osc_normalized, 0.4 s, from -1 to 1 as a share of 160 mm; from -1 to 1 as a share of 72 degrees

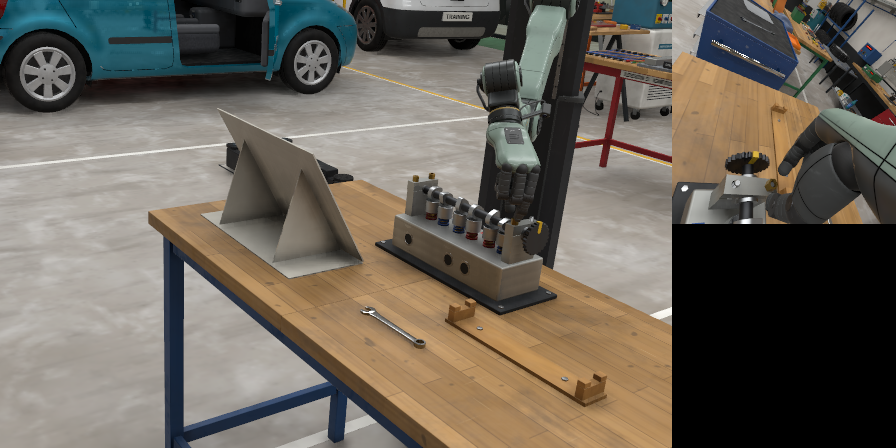R 796 -32 1057, 0 0 -100, 94 34 0, 13, tips 19 33 148, 21 78 150, 8 52 90, -14 48 80. Base. Camera 2314 -59 1549, -92 -20 -35, -23 97 7

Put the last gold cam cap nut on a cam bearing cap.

[-0.399, 0.040, 0.059, -0.005, 0.001, -0.033, 0.76, 0.000, 0.000, 0.000, 0.000, 0.000, 0.000, 0.000, 0.000, 0.000, 0.000, 0.000, 0.000, 0.000, 0.000, 0.000]
